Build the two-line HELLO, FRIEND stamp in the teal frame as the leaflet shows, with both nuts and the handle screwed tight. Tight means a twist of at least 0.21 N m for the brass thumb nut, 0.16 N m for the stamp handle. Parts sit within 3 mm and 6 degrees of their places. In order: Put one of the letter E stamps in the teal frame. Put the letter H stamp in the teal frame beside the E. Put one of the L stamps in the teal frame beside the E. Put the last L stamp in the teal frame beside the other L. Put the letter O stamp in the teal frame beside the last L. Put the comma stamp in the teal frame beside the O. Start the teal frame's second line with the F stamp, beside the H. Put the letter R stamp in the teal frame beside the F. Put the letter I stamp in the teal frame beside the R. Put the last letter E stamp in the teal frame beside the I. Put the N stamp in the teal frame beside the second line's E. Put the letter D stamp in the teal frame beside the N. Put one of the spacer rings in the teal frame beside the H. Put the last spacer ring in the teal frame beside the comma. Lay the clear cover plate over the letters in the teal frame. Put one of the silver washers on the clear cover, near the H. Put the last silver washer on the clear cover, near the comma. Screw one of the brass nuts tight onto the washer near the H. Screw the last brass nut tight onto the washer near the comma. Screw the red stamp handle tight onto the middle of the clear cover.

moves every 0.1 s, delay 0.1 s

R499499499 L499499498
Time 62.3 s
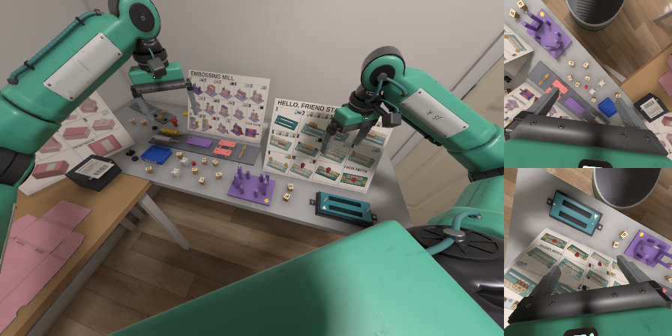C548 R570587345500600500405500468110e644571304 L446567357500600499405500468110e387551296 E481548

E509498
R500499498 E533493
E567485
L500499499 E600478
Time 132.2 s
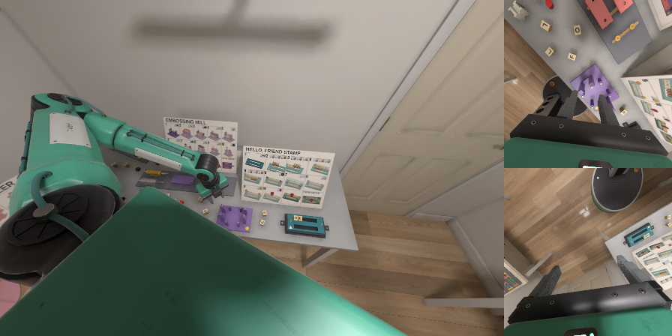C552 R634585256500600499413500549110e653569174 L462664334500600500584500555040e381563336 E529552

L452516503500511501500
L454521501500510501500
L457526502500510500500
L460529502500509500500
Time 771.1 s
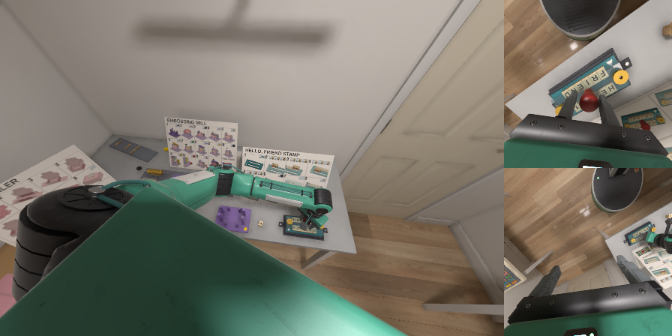C552 R634587256500600499413500549110e652569173 L564691317499600499431500573041e472626331 E529552

L499499500501451501500e500514484
L499499500500460500500e499511488
L498499500500471499500e499508491
L498500499501484500500
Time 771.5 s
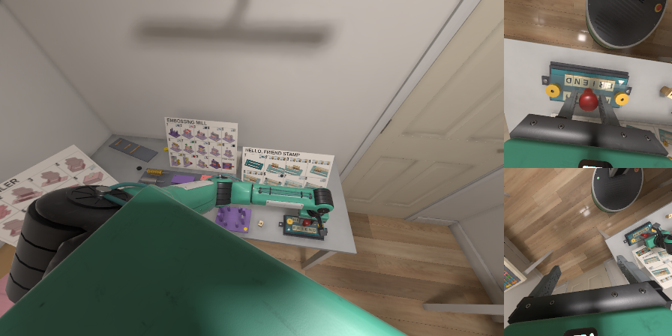C552 R634587256500600499413500549110e652569173 L564691318499600499401499513041e471632325 E529552

hold
L499500500500500500500
hold
hold
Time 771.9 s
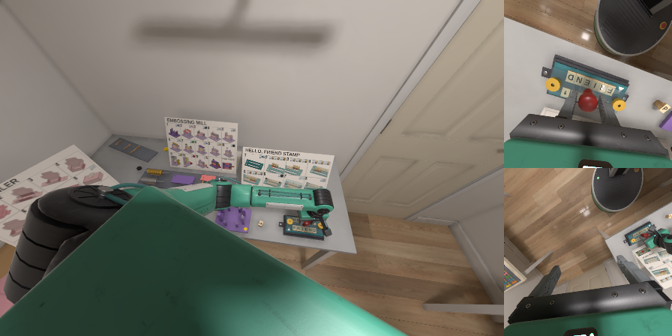C552 R634587256500600499413500549110e652569173 L564691318499600499400499498041e471633323 E529552

hold
hold
L499498500500500500460
hold
L499499500
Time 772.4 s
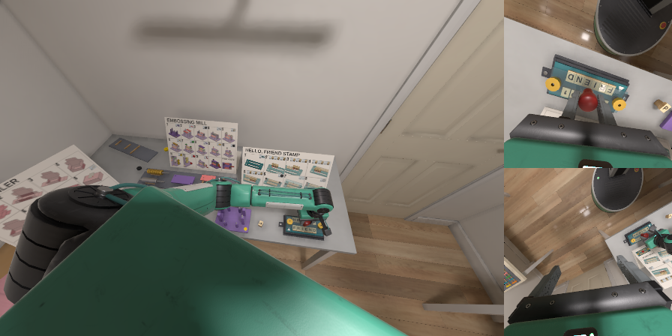C552 R634587256500600499413500549110e652569173 L564691318499600499400499499033e471633323 E529552

hold
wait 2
L499499500500510499500
L499499500500522499500
L499499500500536500500
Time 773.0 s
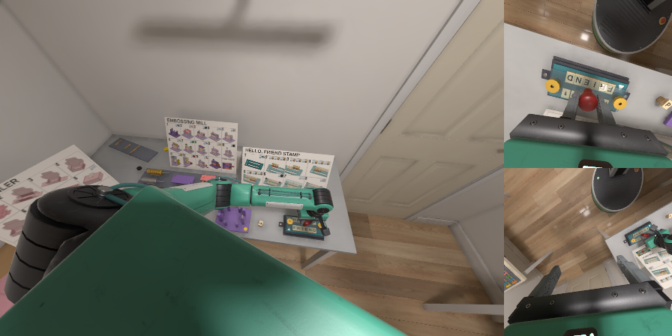C552 R634587256500600499413500549110e652569173 L564691318499600499400499509032e471633324 E529552

L499499499500545499500
L499499499500550499500e504482518
L499499499500551499500e505481518
L499499499499551499500e506482516
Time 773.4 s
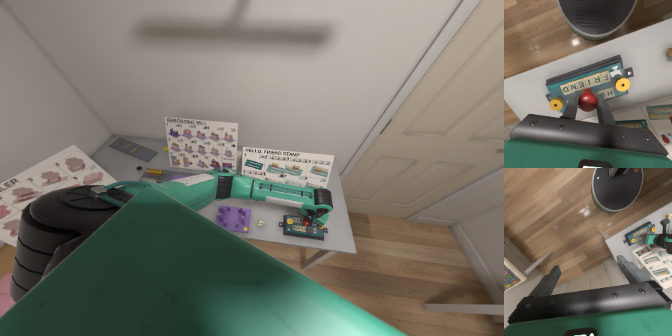C552 R634587256500600499413500549110e652569173 L564691318499600500433499575032e472625332 E529552

L499499499499550499500e506483514
L499499499499550499500e506483513
L499499498500551499500
L499498499500551500500
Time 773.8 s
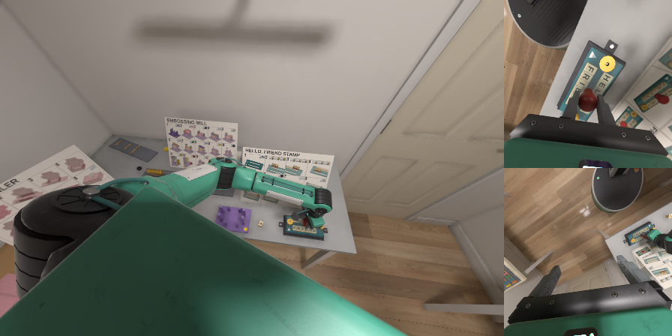C552 R634587256500600499413500549110e652569173 L564692317499600500492500600032e474620336 E529552

L499498499499551500500
L499498499499551500500
L499498499500551500500
L499498498500550500500e509483509
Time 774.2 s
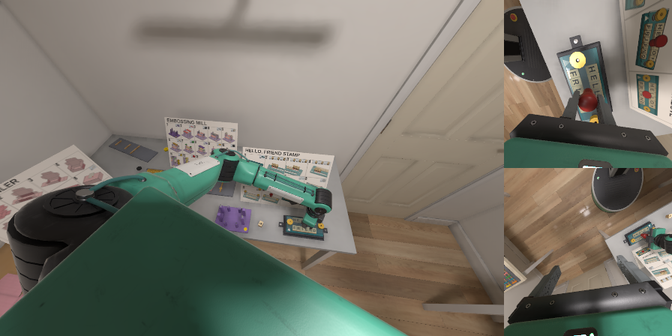C552 R634587256500600499413500549110e652569173 L564692317499600500562500578032e476613340 E529552

L498498498499550500500e509483509
L498498498499551500500e508484507
L498499498499551500500e508485506
L498499498500551500500e509486505
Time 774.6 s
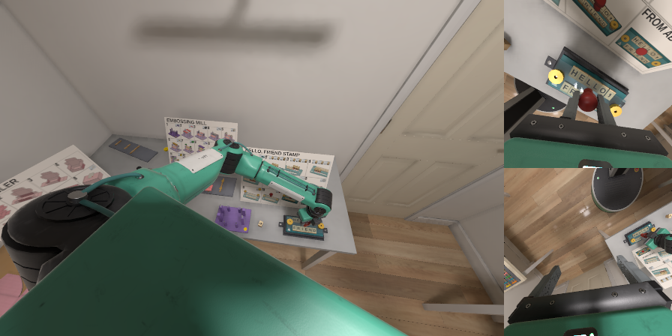C552 R634587256500600499413500549110e652569173 L563691317500600500599500516032e479606344 E529552

L499498498500551500500e509487504
L499499498499551500500e509487503
L499499498499551499500e508487503
L498499498500551499500e508487503
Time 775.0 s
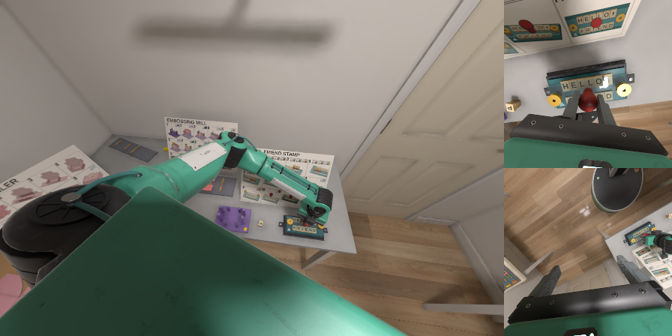C552 R634587256500600499413500549110e652569173 L563691317499600499583500444032e483600346 E529552

L498499498500550499500
L498498498499550500500
L498498498499549500500
L498498498499541500500
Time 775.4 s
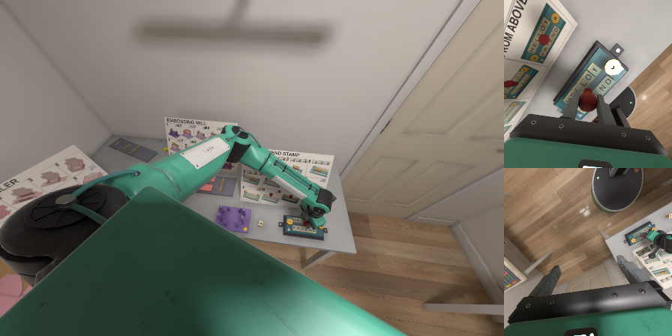C552 R634587256500600499413500549110e652569173 L563691318500600500524500403032e486595347 E529552

L498498498499530500500
L498498498499516500500
hold
hold
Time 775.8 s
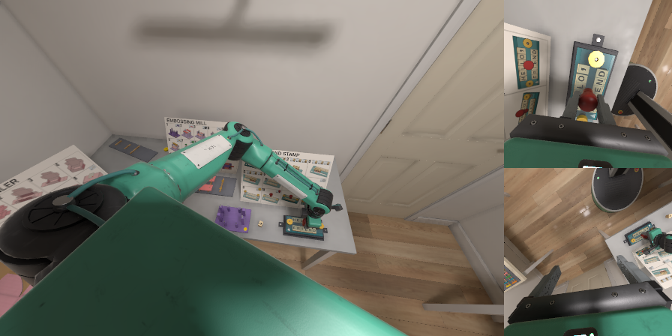C552 R634587256500600499413500549110e652569173 L563692318500600500487500401032e487592348 E529552

L498498498499500500514
L498498498499500500509
hold
hold
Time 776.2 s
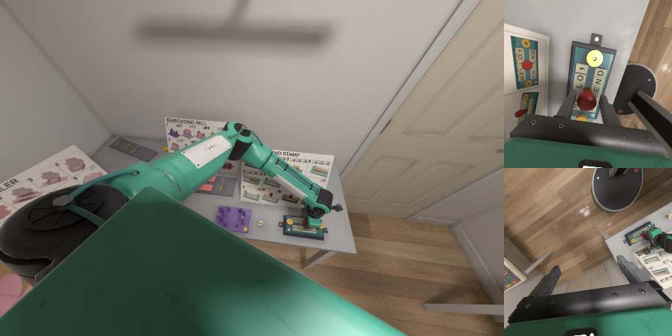C552 R634587256500600499413500549110e652569173 L563691317499600499487499401041e487592348 E529552

L499500501500498500500
L499499500500489500500
L499499500500478500500e499503499
L499499500500465500500e497505499
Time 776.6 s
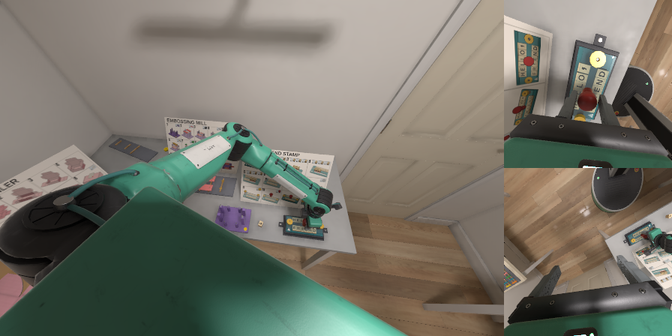C552 R634587256500600499413500549110e652569173 L563691317499600499498499400041e487593348 E529552

L499499500501455500500
L498499499501450500500
L499499499500450500500
L499499500500450500500
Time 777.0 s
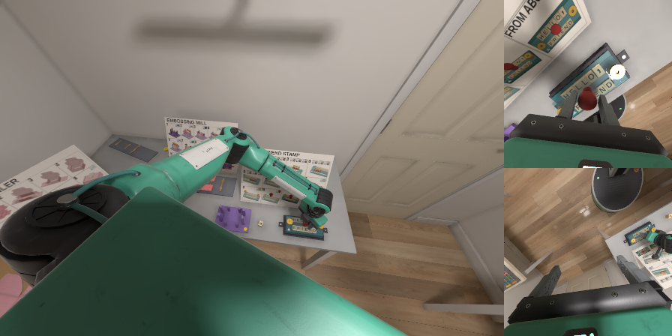C552 R634587256500600499413500549110e652569173 L563691317500600499559500419041e485596347 E529552

L499500500501449500500e495512496
L498500500501449500500e495511496
L498499500500449500500
L498499500500450500500
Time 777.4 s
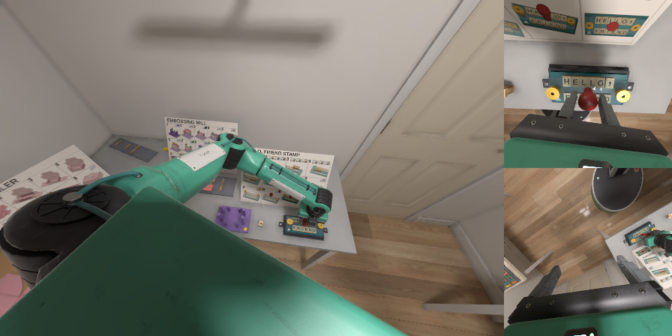C552 R634587256500600499413500549110e652569173 L563691317500600500598500481041e482602346 E529552

L498499499500450500500
L498499499500449500500
L499499500500449501500e496513493
L499499500500449501500e497512493
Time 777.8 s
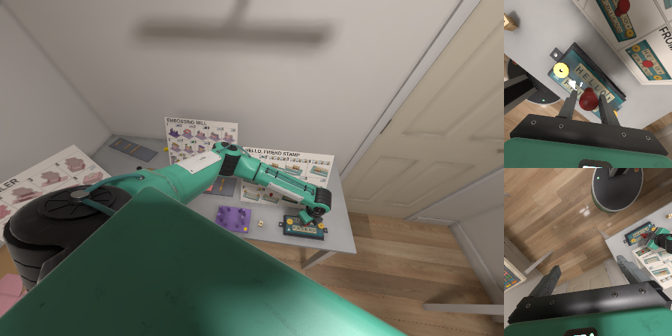C552 R634587256500600499413500549110e652569173 L563691317500600499585500553041e478609343 E529552

L499499499501450500500
L499499499501450500500
L499499499500449500500
L499500500500449500500
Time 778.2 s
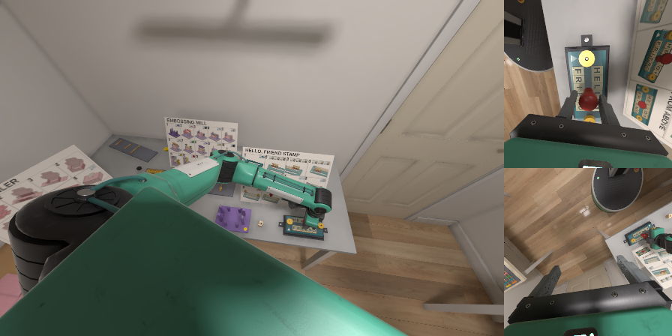C552 R634587256500600499413500549110e652569173 L563691317499600500527501596041e475614340 E529552

L498500500500449500500e497515489
L499499499500450500500
L499499499501450501500
L499499499500449501500
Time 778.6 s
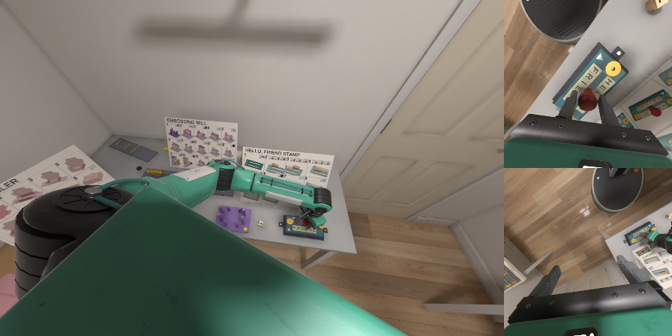C552 R634587256500600499413500549110e652569173 L563691317499600499454501589041e473621335 E529552

L498499500500449500500
L498499500501449500500e497515485
L499499500501451500500e499514485
L500499500501460500500e500512486
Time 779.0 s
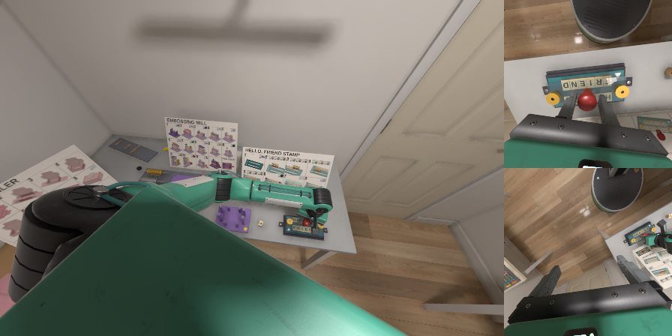C552 R634587256500600499413500549110e652569173 L563691318499600499406499534041e471629328 E529552

L499500499500471500500e501509489
L500499500500485500500
L499499500500495500500
hold
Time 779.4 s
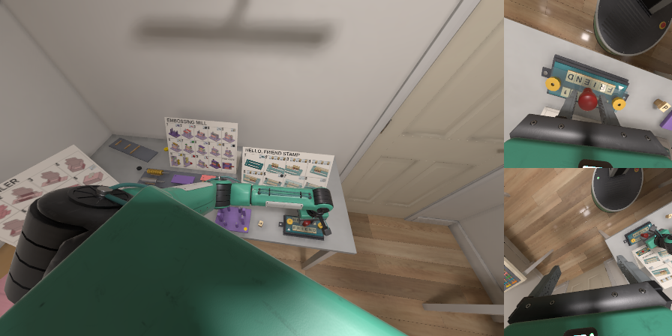C552 R634587256500600499413500549110e652569173 L564691318499600499400499499041e471633324 E529552

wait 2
L499500500
L499501500500500500460
L499500499
hold
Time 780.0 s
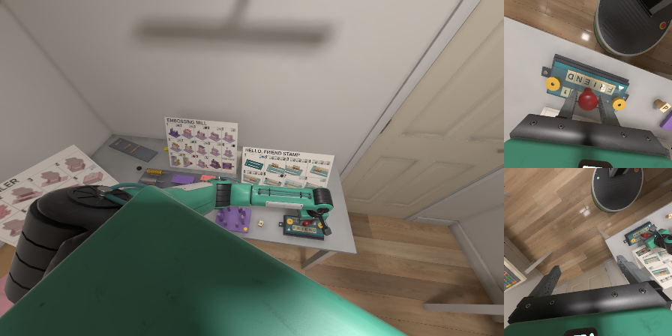C552 R634587256500600499413500549110e652569173 L564691318499600499400499499038e471633324 E529552

L499499499
hold
hold
L499499499500510499500
L499499498500521499500
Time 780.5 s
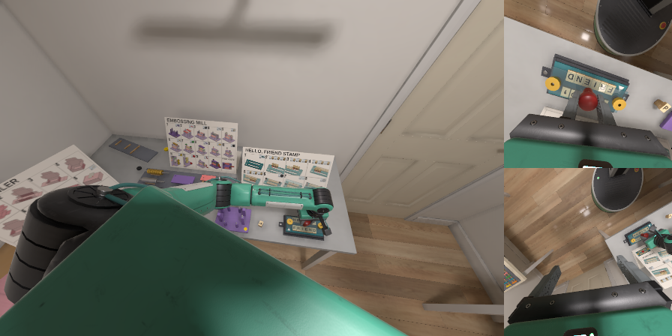C552 R634587256500600499413500549110e652569173 L564691318499600499400499500032e471633324 E529552

L498499498500533499500
L498500498500542499500
L499500498500547499500e505483517
L499500498499548499500
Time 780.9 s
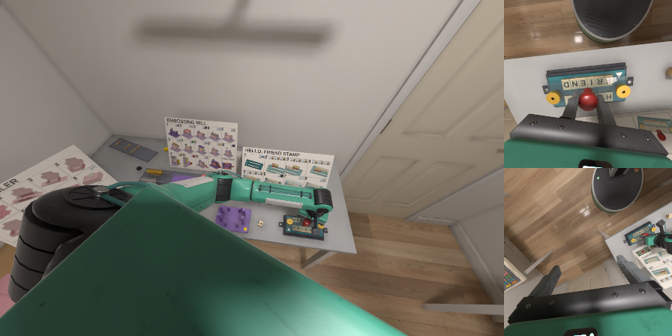C552 R634587256500600499413500549110e652569173 L564691318499600500413499549032e471629328 E529552

L499500498499548500500
L499500498499548500500
L499500498499548499500
L499500498499548499500e506483513
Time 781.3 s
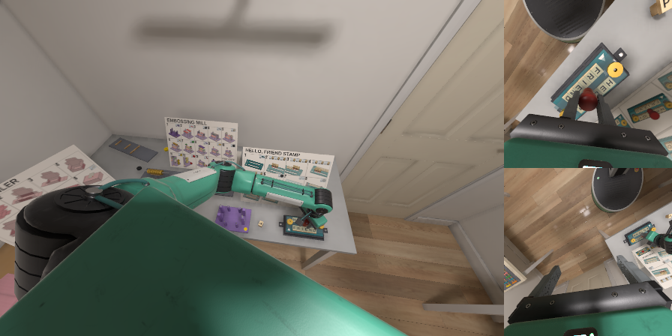C552 R634587256500600499413500549110e652569173 L564691317499600500465500594033e473622334 E529552

L499499498500548500500
L500499498500549500500
L500499497499549499500
L500499497499547499500
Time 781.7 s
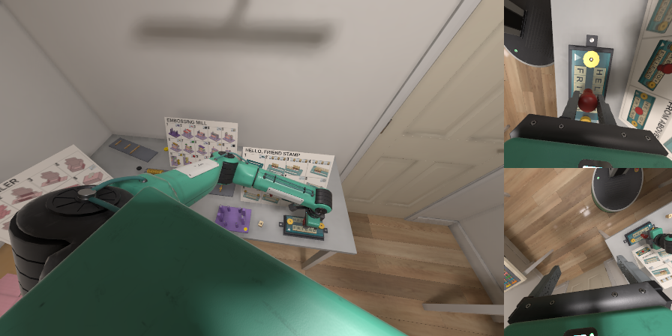C552 R634587256500600499413500549110e652569173 L564692317499600500533500594033e476615339 E529552

L499499497500539500500
L499499497500529500500
L498499498500516500500
hold
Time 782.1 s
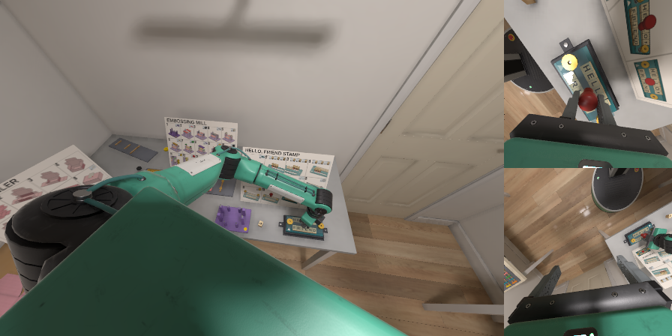C552 R634587256500600499413500549110e652569173 L564692317499600500574500568032e478611341 E529552

hold
hold
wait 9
L498499498499501500524
hold
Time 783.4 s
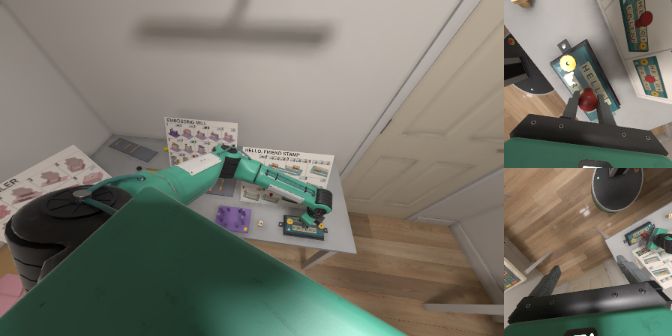C552 R634587256500600499413500549110e652569173 L564692317499600500575500566033e478611342 E529552

hold
hold
hold
hold
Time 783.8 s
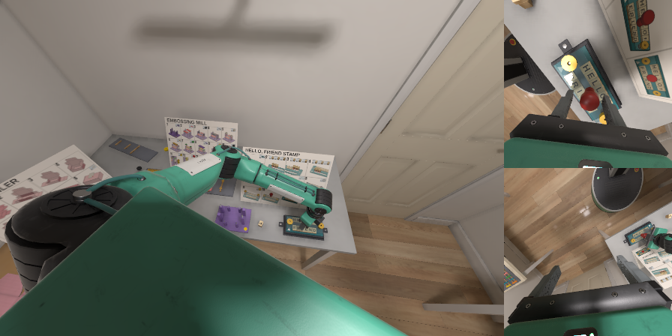C552 R634587256500600499413500549110e652569173 L563692317499600499576501565056e478611342 E529552

hold
L498491501e501493504
L498482501
L499473501
L498467500500499500500
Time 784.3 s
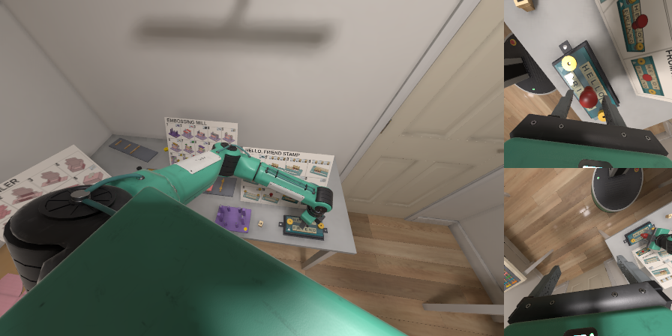C552 R634587256500600499413500549110e652569173 L563688317499600500576501565056e477608343 E529552

L492461498500495500500
L483462495500490500540
L476470493500486500540
L471479491500484500540
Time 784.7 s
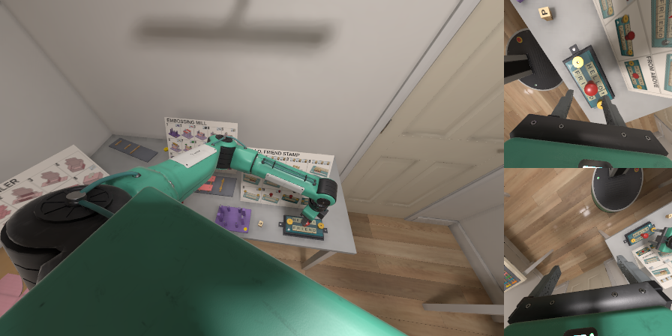C552 R634587256500600499413500549110e652569173 L560673316500600500571500571064e473603348 E529552

L470484490500484500524
L470485490500484501500
L469485490500483501500e478498505
L469485491500483500500
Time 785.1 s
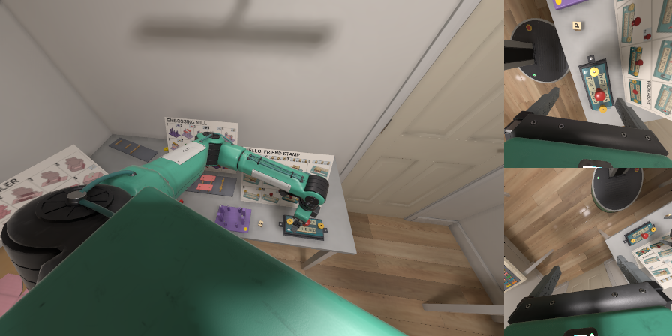C552 R634587256500600499413500549110e652569173 L547665312500600500549500587109e461603351 E529552

L470486492500484500500
L471487492500485501500
L474489492500487501500
L479491493499489500500
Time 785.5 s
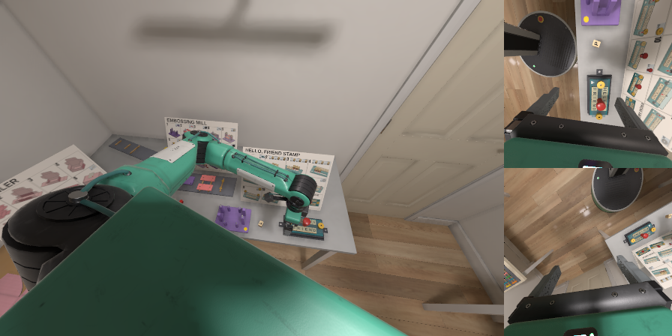C552 R634586256500600499413500549110e653569173 L536659310500600500530500595109e453603352 E529552

L485494495499491500500
L489496497500494500500
L493498498500497500500
hold
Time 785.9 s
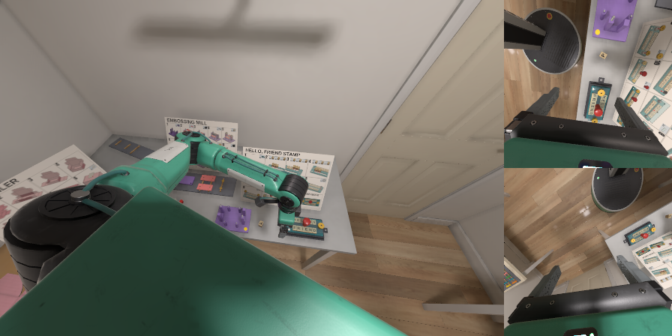C552 R634586256500600499413500549110e653569173 L530657308500600500517500599109e448603351 E529552

hold
hold
hold
hold
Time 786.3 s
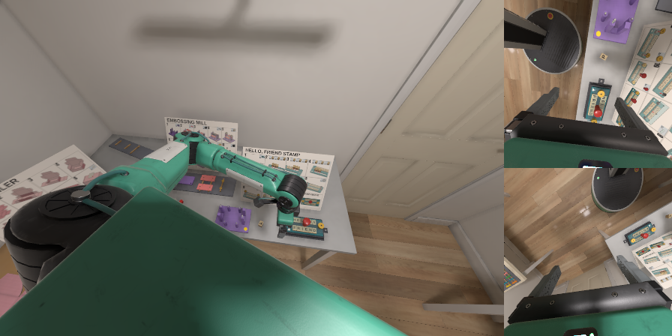C552 R634587256500600499413500549110e652569173 L529657307500600499516501599109e447603351 E529552

hold
hold
hold
hold
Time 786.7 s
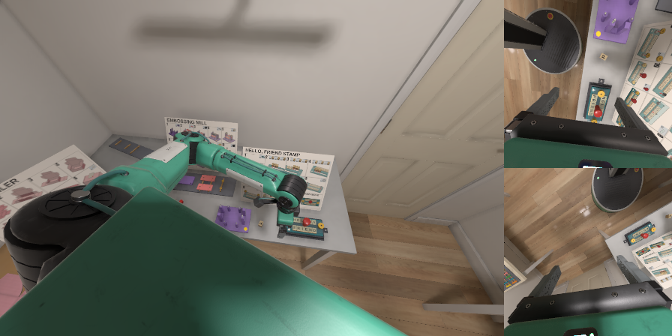C552 R634587256500600499413500549110e653569173 L529657307500600499516501599109e447603351 E529552

done
